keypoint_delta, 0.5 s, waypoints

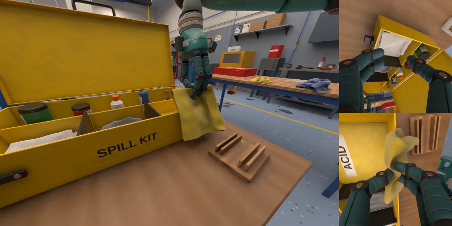R 69 81 313, 11 97 -20, 48 -22 -85, 0, tips 0 -10 145, 12 6 145, -12 5 148. L -350 21 81, 6 90 44, -78 -24 58, 40, tips 0 29 146, 12 -28 147, -12 -28 147. Base. Head -30 25. Camera 1074, 0 42 91, 100 0 0

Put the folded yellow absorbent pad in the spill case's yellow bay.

R470556557495502511495503511t500509496i500496498m500490496 L500500500496499502503501497t500500500i500500500m500500500 B500500500
